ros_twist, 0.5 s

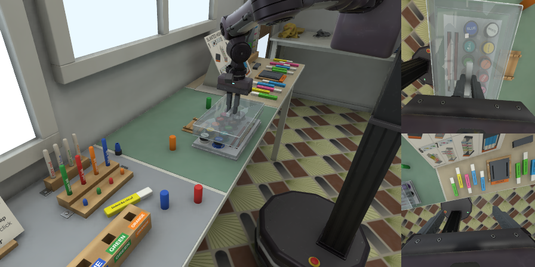R 405 -179 359, 0 0 -100, 11 -99 0, 110. L 336 325 105, 0 0 -100, 97 23 0, 13. Base. Camera -118 1073 529, 53 -67 -52, -77 -64 4

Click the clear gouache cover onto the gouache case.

right_twist: {linear: {x: 0.001, y: 0.000, z: 0.000}, angular: {x: 0.00, y: 0.00, z: 0.00}}
right_gripper: {position: 0.110}
left_twist: {linear: {x: 0.004, y: -0.001, z: -0.002}, angular: {x: 0.00, y: 0.00, z: 0.00}}
left_gripper: {position: 0.007}
cmd_vel: {linear: {x: 0.000, y: 0.000}, angular: {z: 0.000}}
